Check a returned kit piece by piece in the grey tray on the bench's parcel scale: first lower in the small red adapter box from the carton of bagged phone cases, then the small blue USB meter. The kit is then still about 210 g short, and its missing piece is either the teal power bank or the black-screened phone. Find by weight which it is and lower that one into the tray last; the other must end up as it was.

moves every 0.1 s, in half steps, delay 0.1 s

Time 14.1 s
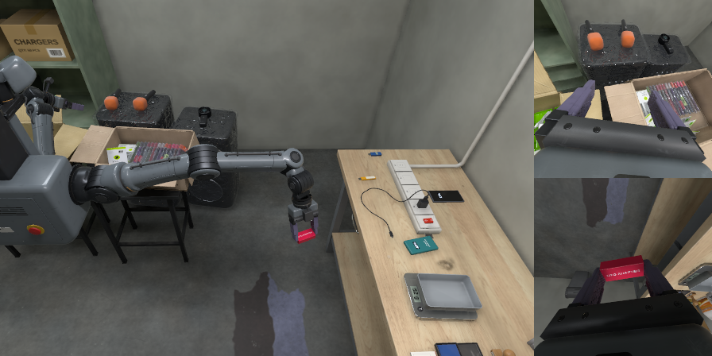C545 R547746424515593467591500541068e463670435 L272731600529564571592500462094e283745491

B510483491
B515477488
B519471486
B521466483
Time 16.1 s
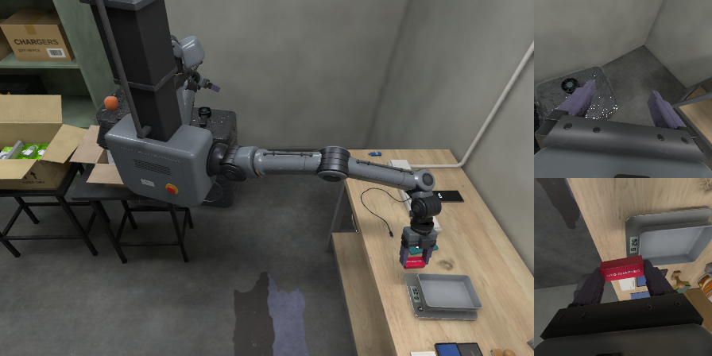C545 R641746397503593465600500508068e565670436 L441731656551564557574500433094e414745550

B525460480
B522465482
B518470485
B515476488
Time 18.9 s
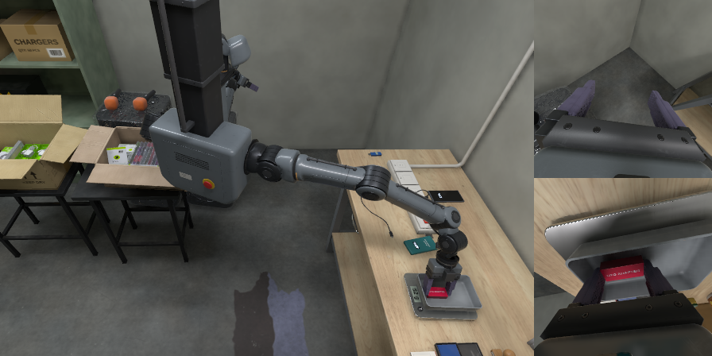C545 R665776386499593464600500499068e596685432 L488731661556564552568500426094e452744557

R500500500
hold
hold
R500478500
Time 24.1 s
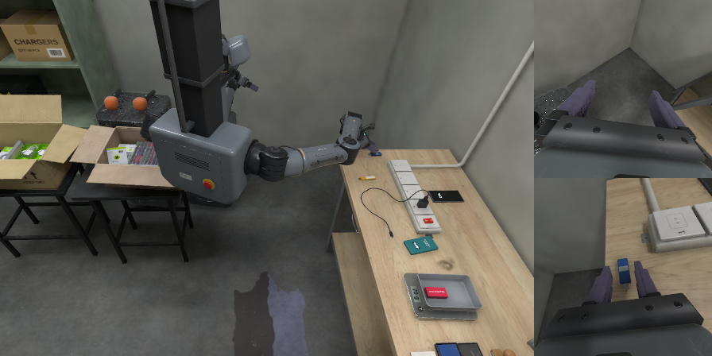C545 R655773582578562507510499400040e590711503 L488731661556564552568500426094e452745557

R519532504500498500500
R508526502
R503516501
hold
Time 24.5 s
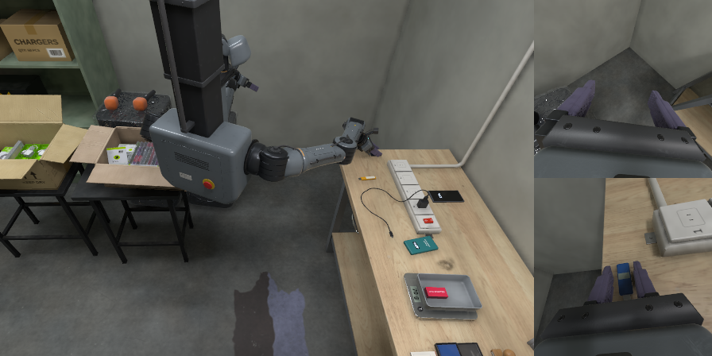C545 R660780583579561508511500401037e588713505 L488731661556564552568500426094e452745557

hold
R500500500500500500478
hold
hold
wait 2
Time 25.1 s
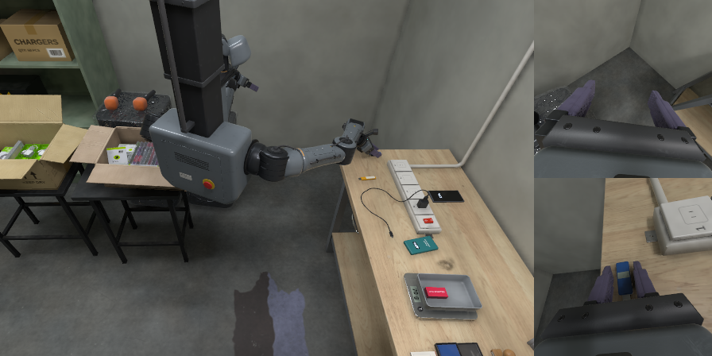C545 R660781583579561508511499401037e588714505 L488731661556564552568500426094e452745557

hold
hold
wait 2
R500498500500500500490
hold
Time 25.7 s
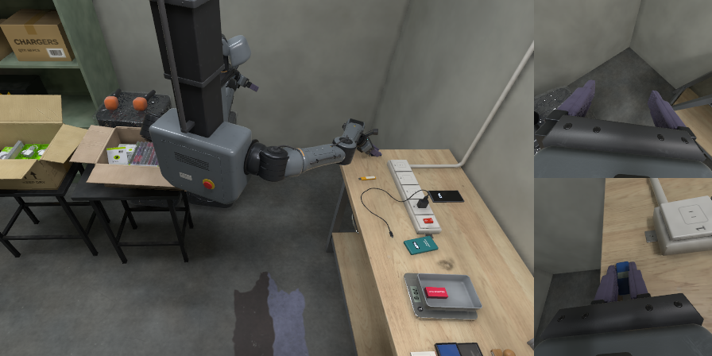C545 R660781583578561508511499401023e588714505 L488731661556564552568500426094e452745557

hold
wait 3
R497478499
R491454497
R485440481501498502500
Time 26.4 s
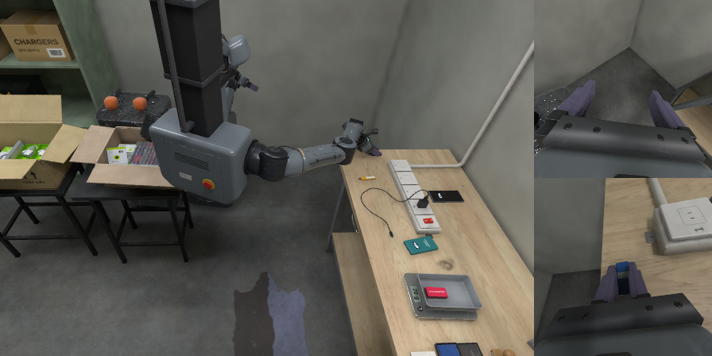C545 R659779583579561508511500401023e588713504 L488731661556564552568500426094e452745557

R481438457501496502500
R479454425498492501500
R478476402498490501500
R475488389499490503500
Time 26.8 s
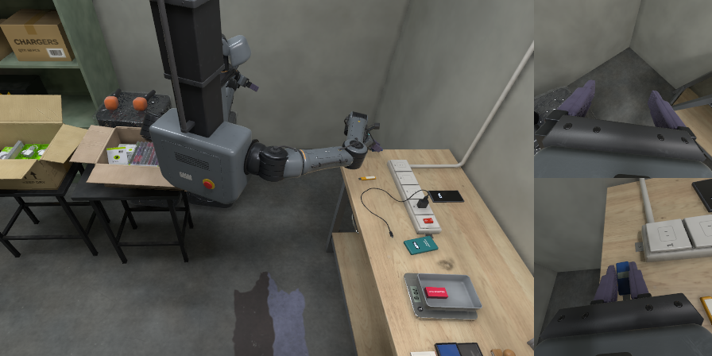C545 R655766574578562512515500401024e596708490 L489731661556564552568500426094e452745557

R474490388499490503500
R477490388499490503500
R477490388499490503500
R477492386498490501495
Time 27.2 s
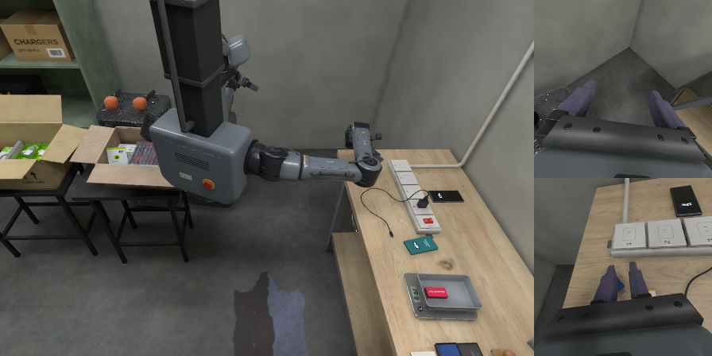C545 R650763550576562518523500403020e601704463 L488731661556564552568500426094e452745557

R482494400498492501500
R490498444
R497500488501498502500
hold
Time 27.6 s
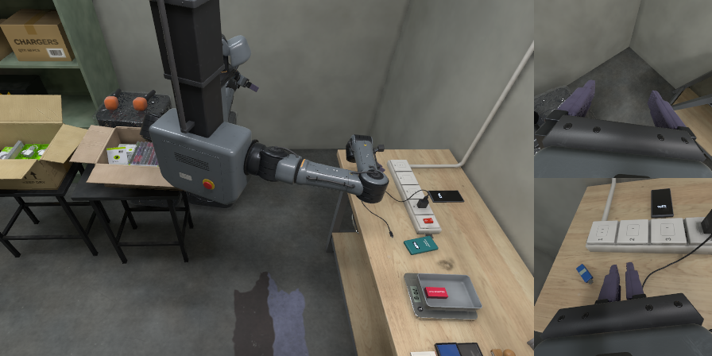C545 R646762530575563522528500404015e599697441 L488731660556564552568500426094e452745557

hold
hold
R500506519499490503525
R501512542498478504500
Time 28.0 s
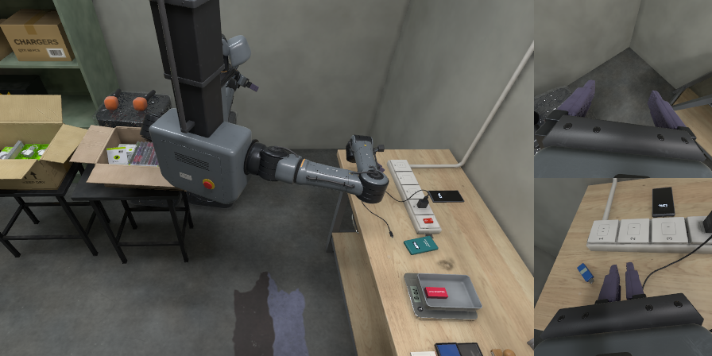C545 R646762530574563522529500404015e599697441 L488731661556564552568500426094e452745557

R502518561498466504500
R503520577499456503500
R503522589500450500500
R503524592503448498500
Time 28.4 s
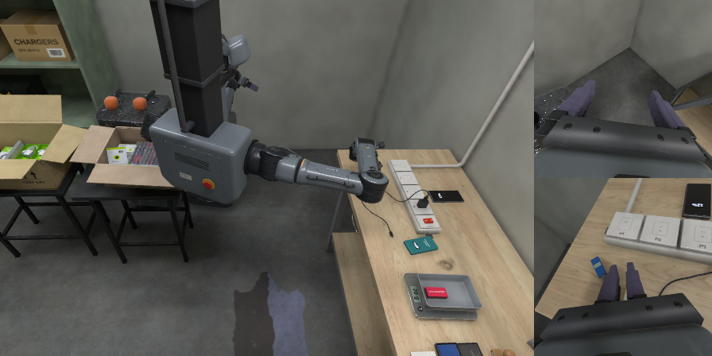C545 R646765543565566538550500414023e599698442 L488731661556564552568500426094e452745557

R506530582505456497500
R508538567504468495500
R509542542502482496500
R509544521502492499500
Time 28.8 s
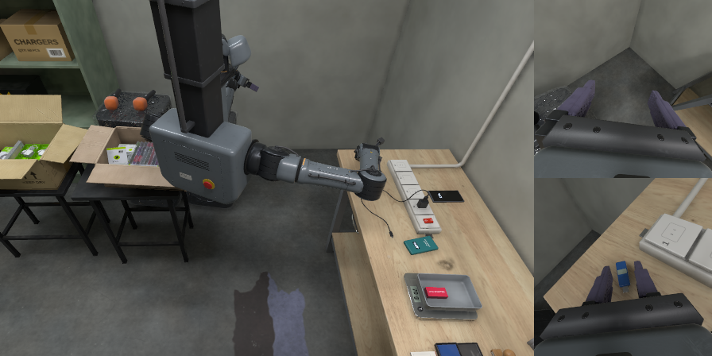C545 R648772561551563558575500434040e600703449 L488731661556564552568500426094e452745557

R506538508
R502530503500500500475
R501516502
hold
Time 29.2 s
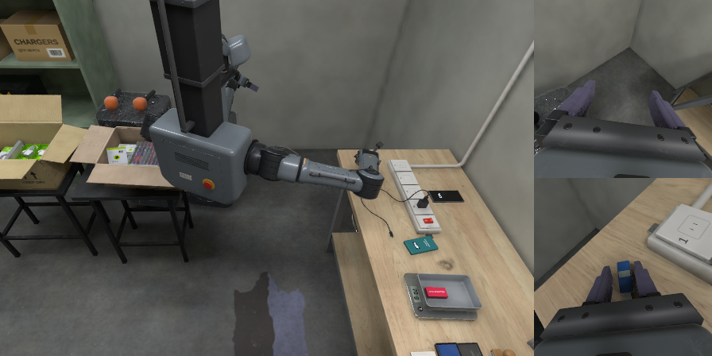C545 R649780564550563560577500436040e600707453 L488731661556564552568500426094e452745557

hold
hold
hold
hold
